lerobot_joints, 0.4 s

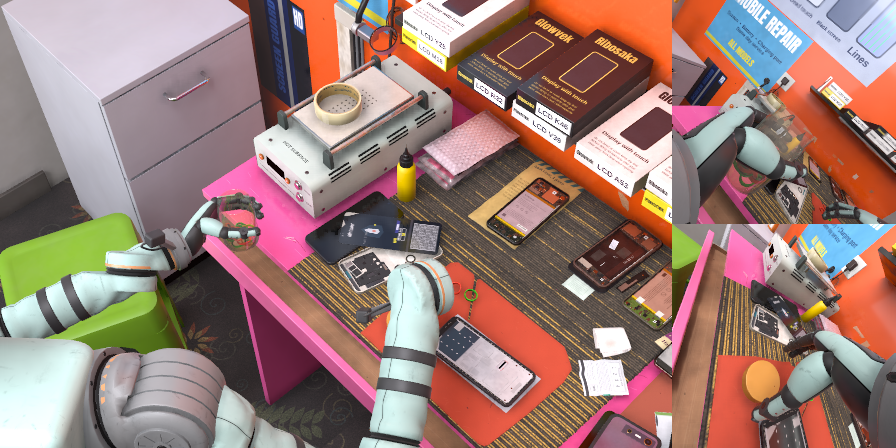R joints 1 39 30 110 80 -95 15, 410 -482 48, 0 0 -100, 100 9 0, 81, tips 13 -9 103, 18 87 104, 3 89 105. L joints 46 -3 -48 74 -17 -13 140, 502 -250 143, 1 -100 2, -100 -1 3, 29, tips 13 -11 106, 18 -56 104, 4 -50 105. Torso joints 205. Camera -422 -506 1262, 63 9 -77, 7 -100 -6
{"right_j1.pos": 0.7, "right_j2.pos": 38.9, "right_j3.pos": 29.7, "right_j4.pos": 110.1, "right_j5.pos": 80.0, "right_j6.pos": -94.5, "right_j7.pos": 15.5, "right_grip.pos": 100, "right_thumb_x.pos": 12.6, "right_thumb_y.pos": -8.7, "right_thumb_z.pos": 103.3, "right_index_x.pos": 17.9, "right_index_y.pos": 87.3, "right_index_z.pos": 104.5, "right_middle_x.pos": 3.4, "right_middle_y.pos": 88.9, "right_middle_z.pos": 105.2, "left_j1.pos": 46.4, "left_j2.pos": -3.3, "left_j3.pos": -47.5, "left_j4.pos": 74.3, "left_j5.pos": -17.2, "left_j6.pos": -13.2, "left_j7.pos": 140.1, "left_grip.pos": 36, "left_thumb_x.pos": 13.1, "left_thumb_y.pos": -11.3, "left_thumb_z.pos": 105.7, "left_index_x.pos": 18.5, "left_index_y.pos": -56.2, "left_index_z.pos": 103.6, "left_middle_x.pos": 4.1, "left_middle_y.pos": -50.1, "left_middle_z.pos": 104.8, "t1.pos": 204.9}

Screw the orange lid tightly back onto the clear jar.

{"right_j1.pos": 0.1, "right_j2.pos": 35.2, "right_j3.pos": 28.3, "right_j4.pos": 107.5, "right_j5.pos": 75.3, "right_j6.pos": -89.5, "right_j7.pos": 9.7, "right_grip.pos": 85, "right_thumb_x.pos": 12.6, "right_thumb_y.pos": -0.4, "right_thumb_z.pos": 104.8, "right_index_x.pos": 17.9, "right_index_y.pos": 79.3, "right_index_z.pos": 105.5, "right_middle_x.pos": 3.4, "right_middle_y.pos": 82.6, "right_middle_z.pos": 105.2, "left_j1.pos": 46.4, "left_j2.pos": -3.2, "left_j3.pos": -47.5, "left_j4.pos": 74.3, "left_j5.pos": -17.1, "left_j6.pos": -13.2, "left_j7.pos": 140.1, "left_grip.pos": 18, "left_thumb_x.pos": 15.4, "left_thumb_y.pos": -39.3, "left_thumb_z.pos": 101.6, "left_index_x.pos": 17.2, "left_index_y.pos": -38.6, "left_index_z.pos": 98.6, "left_middle_x.pos": 3.6, "left_middle_y.pos": -41.6, "left_middle_z.pos": 101.6, "t1.pos": 204.9}
